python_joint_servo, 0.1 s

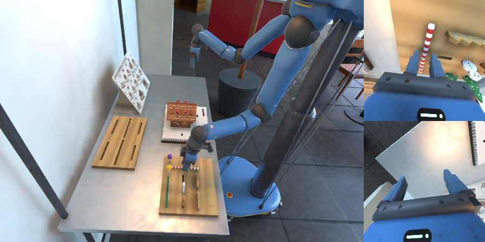R joints 4 28 88 0 -115 -4, 584 -255 239, 0 0 -100, 0 100 0, 94. L joints 43 1 89 5 -79 -24, 387 475 47, 19 7 -98, -32 95 0, 30. Torso joints 840. Base. Camera 243 1095 872, 21 -73 -65, -94 -33 7
right.servo_j([0.078, 0.484, 1.528, 0.000, -2.009, -0.078])
right.gripper.move(0.094)
left.servo_j([0.749, 0.015, 1.557, 0.085, -1.386, -0.426])
left.gripper.move(0.030)
torso.move(0.840)
base.move(0.000, 0.000, 0.000)

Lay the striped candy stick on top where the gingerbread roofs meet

left.servo_j([0.747, 0.021, 1.528, 0.085, -1.359, -0.426])
left.gripper.move(0.029)
